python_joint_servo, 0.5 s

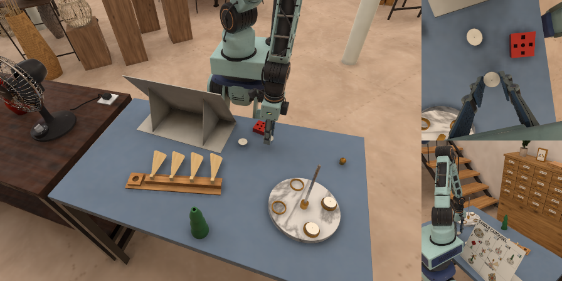R joints -54 35 -19 136 45 15 88, 293 194 71, 0 0 -100, -100 6 0, 36. Torso joints 430. Base. Camera 971 266 771, -62 -29 -73, -34 94 -9
arm.servo_j([-0.944, 0.609, -0.331, 2.369, 0.785, 0.264, 1.536])
arm.gripper.move(0.036)
torso.move(0.430)
base.move(0.000, 0.000, 0.000)

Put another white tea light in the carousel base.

arm.servo_j([-0.939, 0.642, -0.354, 2.289, 0.696, 0.321, 1.469])
arm.gripper.move(0.025)
